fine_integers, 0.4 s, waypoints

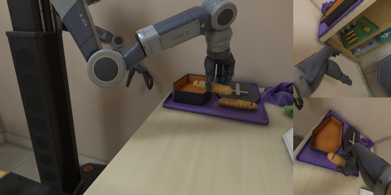R 514 -54 891, -4 -11 -99, 37 92 -12, 29, tips 15 24 124, 21 67 126, 4 68 125, -13 69 122, -28 66 109. L 209 260 762, 0 0 -100, -100 9 0, 96, tips 15 12 123, 21 -106 124, 4 -106 125, -13 -107 122, -28 -104 102. Base. Camera 423 -705 1102, -16 91 -38, 98 18 2
51403,-5378,89091,-5875,-30604,1809,2864,1479,2415,12436,2126,6732,12562,360,6825,12522,-1272,6853,12176,-2792,6554,10908,20883,26001,76240,21231,-23126,-46,9600,1501,1201,12308,2112,-10568,12423,401,-10622,12529,-1256,-10689,12155,-2817,-10437,10222,0,0,0

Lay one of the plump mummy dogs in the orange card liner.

49197,-1160,90059,-12670,-28133,1696,1367,1455,3714,12141,2028,5992,12435,371,6664,12455,-1260,6688,12141,-2786,6596,10906,20893,26006,76237,21235,-23131,-38,9600,1500,1200,12308,2113,-10568,12423,401,-10622,12529,-1257,-10689,12155,-2817,-10437,10222,20,-9,0
